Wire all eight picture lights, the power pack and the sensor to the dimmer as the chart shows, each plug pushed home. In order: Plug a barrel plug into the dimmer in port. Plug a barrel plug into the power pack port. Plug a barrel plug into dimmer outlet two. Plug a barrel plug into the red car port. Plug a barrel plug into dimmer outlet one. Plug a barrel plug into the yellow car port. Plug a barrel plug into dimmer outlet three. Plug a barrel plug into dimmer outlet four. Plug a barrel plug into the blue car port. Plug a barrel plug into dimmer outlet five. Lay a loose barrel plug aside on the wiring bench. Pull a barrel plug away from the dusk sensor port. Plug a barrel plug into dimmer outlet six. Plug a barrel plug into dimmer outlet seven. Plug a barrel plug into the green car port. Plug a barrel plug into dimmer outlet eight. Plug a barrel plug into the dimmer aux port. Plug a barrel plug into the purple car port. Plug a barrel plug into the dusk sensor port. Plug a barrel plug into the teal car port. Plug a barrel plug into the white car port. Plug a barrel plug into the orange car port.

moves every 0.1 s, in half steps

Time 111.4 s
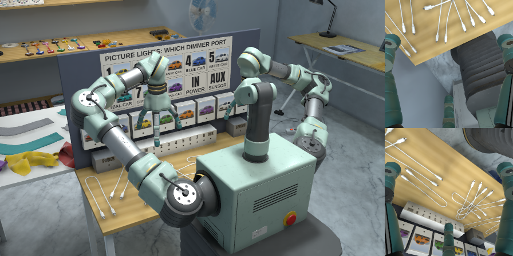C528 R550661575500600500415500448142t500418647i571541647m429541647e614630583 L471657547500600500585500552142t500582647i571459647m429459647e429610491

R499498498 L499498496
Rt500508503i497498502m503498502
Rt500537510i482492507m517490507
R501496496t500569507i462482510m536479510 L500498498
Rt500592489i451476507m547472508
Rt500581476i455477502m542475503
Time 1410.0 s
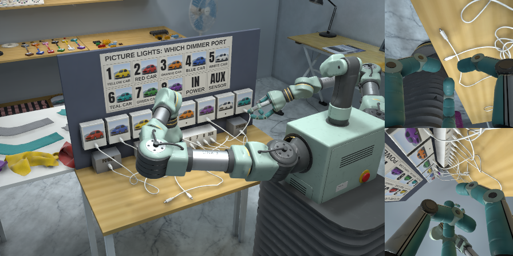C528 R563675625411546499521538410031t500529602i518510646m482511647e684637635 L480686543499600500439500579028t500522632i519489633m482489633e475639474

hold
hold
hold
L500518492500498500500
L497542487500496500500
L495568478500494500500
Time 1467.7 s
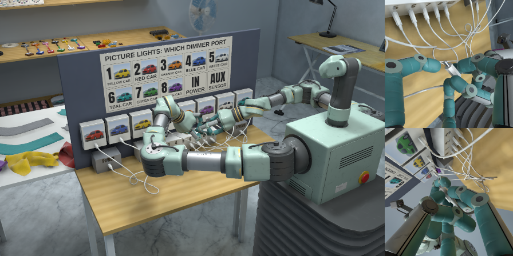C528 R508686604410543500519541411020t500528602i507503647m484507651e625655635 L505689604549571550549430551028t500522633i519489632m481489632e473659505

L491496512
L482496516
L476494517
L472488514
L472480508
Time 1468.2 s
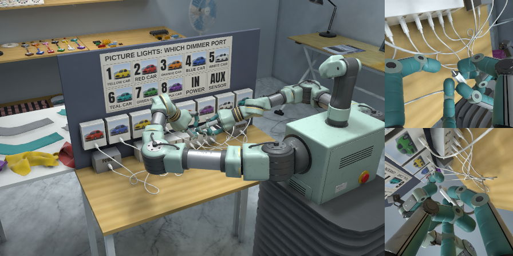C528 R508686604410543500519541411020t500528602i507502647m484507651e625655635 L500688608549571550549430551028t500522633i519489632m481489632e474659508

L474474498
L478470489
L481470483
L481468483
L485472484
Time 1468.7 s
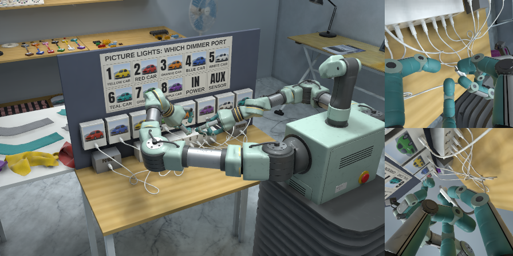C528 R508686604410543500519541411020t500528602i507502647m484507651e625655635 L494683606549571550549430551028t500522633i519489632m481489632e474655507

L489476487
L496484491
hold
hold
hold
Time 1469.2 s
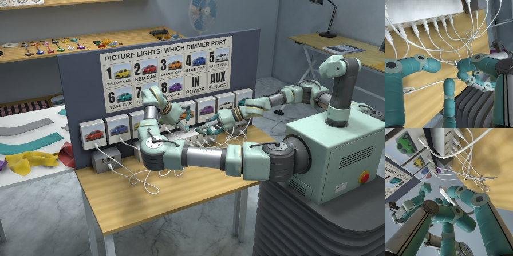C528 R508686604410543500519541411020t500528602i507502647m484507651e625655635 L492680604549571550549430551028t500522633i519489632m481489632e473654506

L505490479497496503500
L505482454497490505500
R503496503505502497500 L503470427494484507500
R502494509508506494500 L503462408490480508500
R501494515513510489500 L501460400488476509500
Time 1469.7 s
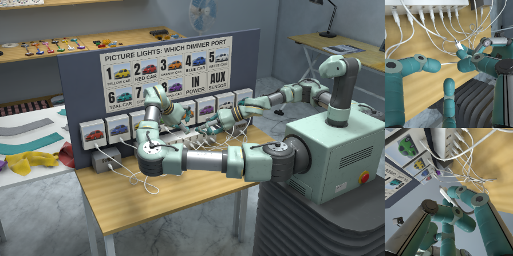C528 R508686605411545503518543412020t500528602i507502647m484507651e624654634 L492675591540575552547434559028t500522633i519489632m481489632e472651495

R499494520516514485500 L499462397485472511500
R498496524518514484500 L494470400483470512500
R498498526519516482500 L488478403479468512500
R498498526519514482500e466446480 L482488410477466511500
R498498528517516481500 L478494417475466511500
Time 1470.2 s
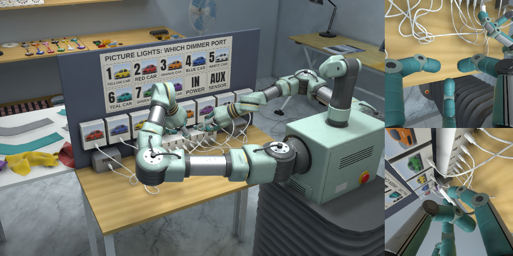C528 R507686612418554520515553417020t500528602i507502647m484507651e618643631 L489671569521586548535448578028t500522633i519489632m481489632e474646477

R496496528517514481500 L476496425475466511500
R494498527517516481500 L475496431473466508500
R494500527517514481500 L474496436473466508500
R496502526515516479500 L472496442472468506500
R497502524515516479500 L471494448472468506500
